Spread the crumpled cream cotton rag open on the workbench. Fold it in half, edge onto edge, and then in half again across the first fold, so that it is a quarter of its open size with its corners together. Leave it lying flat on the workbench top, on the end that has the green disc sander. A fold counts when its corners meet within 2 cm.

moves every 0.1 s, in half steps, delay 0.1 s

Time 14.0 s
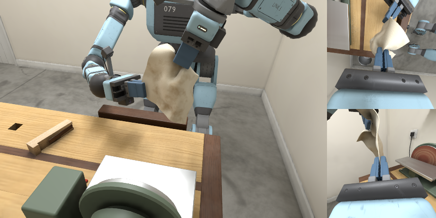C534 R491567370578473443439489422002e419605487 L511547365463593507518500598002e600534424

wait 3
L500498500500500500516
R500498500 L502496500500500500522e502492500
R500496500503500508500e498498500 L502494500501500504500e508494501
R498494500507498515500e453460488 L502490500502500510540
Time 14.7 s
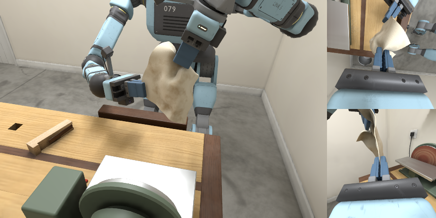C534 R491567370578473443439489422002e419605487 L511547365463593507518500598015e601533424

R498488500512498522500 L506486499503500518532
R494486501516498530500 L510482498504500522500
R496486503516496534500 L516484497504500522500
R496484501517496536500 L520488496504500522500
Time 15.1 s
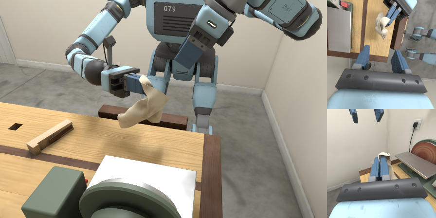C534 R490565370582494443442485420002e405591483 L512543364451586509518500598056e604535424

R494486499517496536500 L519494494504500524500
R494486501516496534500 L519502494506500523500
R494486501516496534500 L519508494506500523500
R494484501516496534500 L518510497504500524500
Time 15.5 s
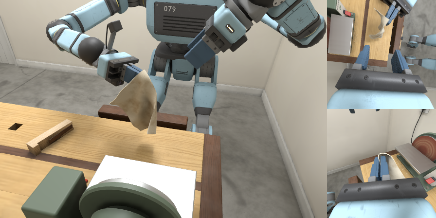C534 R489562371581522446449481416002e394565477 L517543363436576512518500598056e611541425

R494484501516496534500 L516512497504500524500
R494484501516498534500 L513514495504500522500
R494484501516498534500 L511516496504500522500
R494484499516496534500 L514516497504500524500
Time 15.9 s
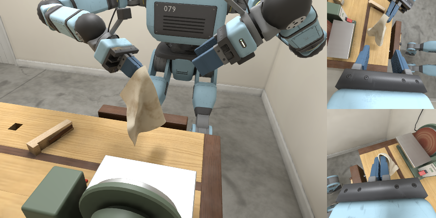C534 R488558371573548452456480413002e392546472 L520545362424564514518500598056e616549427

R494484499516496534500 L514518497504500524500
R494484501516496534500e529432478 L511518496504500524500
R494482501516496534500 L509518496504500522500e512536512
R494480499516498534500 L509518496504500522500e510534512
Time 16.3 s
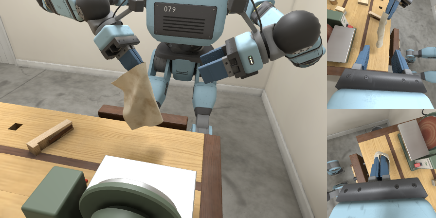C534 R486555371559571461463480409002e397531468 L523549362414549516518500598056e619559429

R496482499516498534500 L508518499504500524500e508536513
R496484499516496534500 L508520499504500524500e505542513
R496482499516496534500 L508520497504500524500
R496480499516498534500 L506520497504500524500
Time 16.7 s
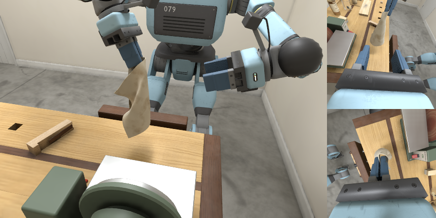C534 R485551371539588472470484406002e406519464 L525553361407532517518500598056e621567432

R496480499516498534500 L506520499504500522500
R495480497516496534500 L506520499504500522500
R495480497516496534500 L504520499504500524500
R497482496516496534500 L502522498504500524500
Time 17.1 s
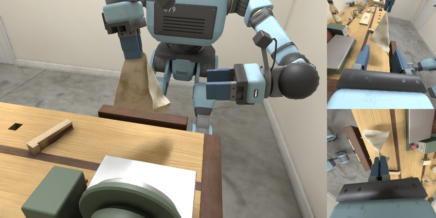C534 R484546370516598485476489404002e418511460 L526558361403515518518500598056e620576435

R497480496516496534500 L500522500504500522500
R497480494516498534500 L498520500504500522500
R499480494516498534500 L496520501504500524500
R501482494514496534500 L492518501504500522500
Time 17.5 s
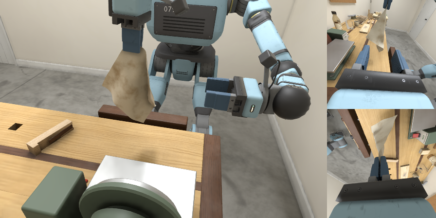C534 R483542369491600498480496402002e434505456 L526562361402497518518500598056e617584439

R501486496511496524500 L492512501503500516500
R500492498507498515500 L494506501502500510500
L496502501
R500500500 L498502500500500502500
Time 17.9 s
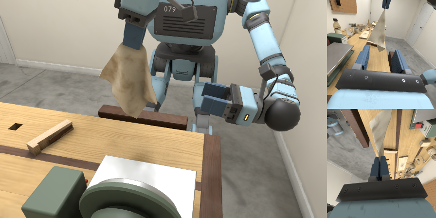C534 R483539368475597504482500402002e448504454 L525565361403487518518500598056e613590441

hold
hold
hold
hold
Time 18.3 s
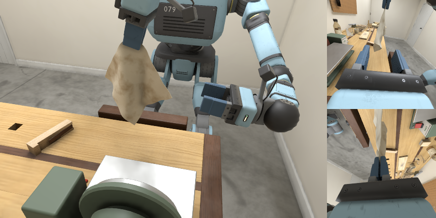C534 R483539368475597504482500402002e448504454 L525565361403486518518500598056e612590441

hold
hold
hold
hold
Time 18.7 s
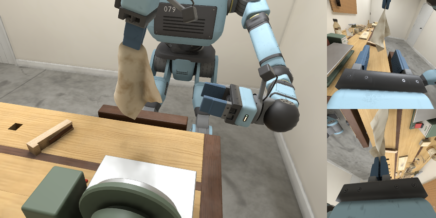C534 R483539368475597504482500402002e448504454 L525565361403486518518500598056e612590441

hold
hold
hold
hold
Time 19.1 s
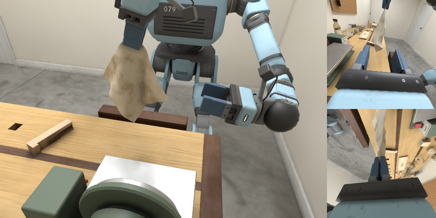C534 R483539368475597504482500402002e448504454 L525565361403486518518500598056e612590441

hold
hold
hold
hold
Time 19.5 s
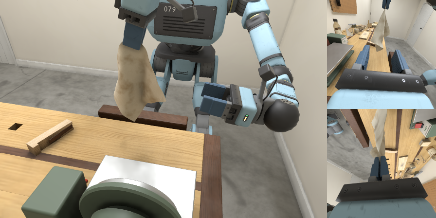C534 R483539368475597504482500402002e448504454 L525565361403486518518500598056e612590441

hold
hold
hold
hold
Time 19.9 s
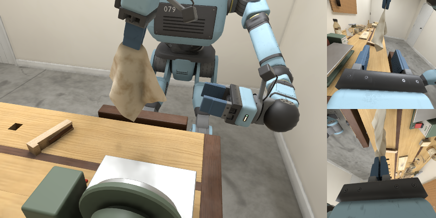C534 R483539368475597504482500402002e448504454 L525565361403486518518500598056e612590441

hold
hold
hold
hold
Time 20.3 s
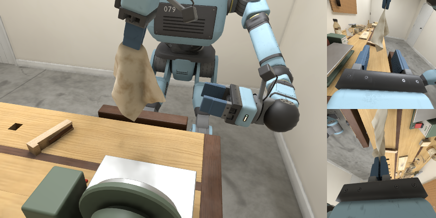C534 R483539368475597504482500402002e448504454 L525565361403486518518500598056e612590441

hold
hold
hold
hold
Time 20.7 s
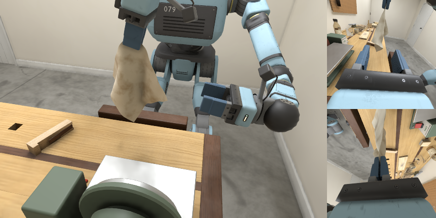C534 R483539368475597504482500402002e448504454 L525565361403486518518500598056e612590441

hold
hold
hold
hold
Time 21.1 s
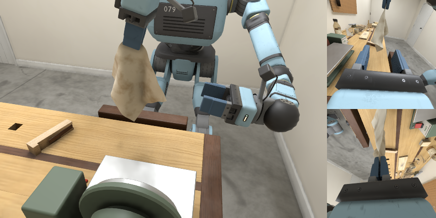C534 R483539368475597504482500402002e448504454 L525565361403486518518500598056e612590441

hold
hold
hold
hold
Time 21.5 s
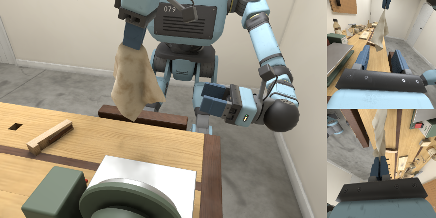C534 R483539368475597504482500402002e448504454 L525565361403486518518500598056e612590441

hold
hold
hold
hold
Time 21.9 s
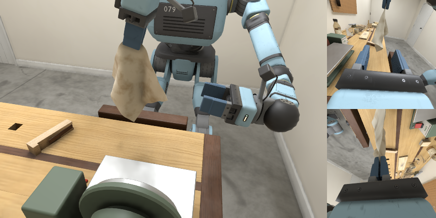C534 R483539368475597504482500402002e448504454 L525565361403486518518500598056e612590441

hold
hold
hold
R500500498502492500500e504492501
R500500498502484500500
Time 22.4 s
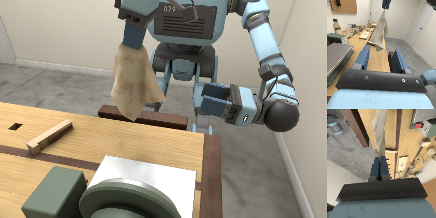C534 R483539368475597504483500402002e448504454 L525565361403486518518500598056e612590441

R499498496500476502500
R499500496500470500500
R499500496500468500500
R499500496500468500500
